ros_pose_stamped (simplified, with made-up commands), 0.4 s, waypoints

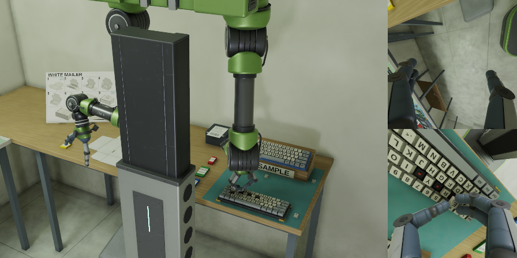R 303 -158 842, -5 5 -100, -71 71 7, 9, tips 0 -13 129, 12 13 130, -12 13 130. L 46 524 976, -4 36 -93, -27 -90 -33, 126, tips 0 75 145, 12 -74 147, -12 -74 147. Base. Camera -1126 -686 1933, 78 42 -47, 47 -88 0
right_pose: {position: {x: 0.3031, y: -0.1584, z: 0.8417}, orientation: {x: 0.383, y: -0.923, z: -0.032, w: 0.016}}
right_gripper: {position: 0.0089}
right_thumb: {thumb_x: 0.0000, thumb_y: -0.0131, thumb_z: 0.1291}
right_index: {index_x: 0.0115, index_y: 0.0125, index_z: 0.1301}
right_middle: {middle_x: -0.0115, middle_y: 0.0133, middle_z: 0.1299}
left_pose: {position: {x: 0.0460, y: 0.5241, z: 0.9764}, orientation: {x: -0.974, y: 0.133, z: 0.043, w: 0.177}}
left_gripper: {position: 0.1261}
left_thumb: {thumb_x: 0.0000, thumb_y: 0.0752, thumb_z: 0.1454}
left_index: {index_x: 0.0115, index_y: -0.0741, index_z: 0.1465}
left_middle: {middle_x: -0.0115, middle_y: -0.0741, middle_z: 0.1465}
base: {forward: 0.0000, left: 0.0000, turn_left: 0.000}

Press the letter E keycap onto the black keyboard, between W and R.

right_pose: {position: {x: 0.3036, y: -0.1570, z: 0.8310}, orientation: {x: 0.381, y: -0.924, z: -0.031, w: 0.015}}
right_gripper: {position: 0.0000}
right_thumb: {thumb_x: 0.0000, thumb_y: -0.0117, thumb_z: 0.1280}
right_index: {index_x: 0.0115, index_y: 0.0106, index_z: 0.1295}
right_middle: {middle_x: -0.0115, middle_y: 0.0113, middle_z: 0.1289}
left_pose: {position: {x: 0.0467, y: 0.5241, z: 0.9764}, orientation: {x: -0.974, y: 0.138, z: 0.042, w: 0.176}}
base: {forward: 0.0001, left: 0.0002, turn_left: 0.000}
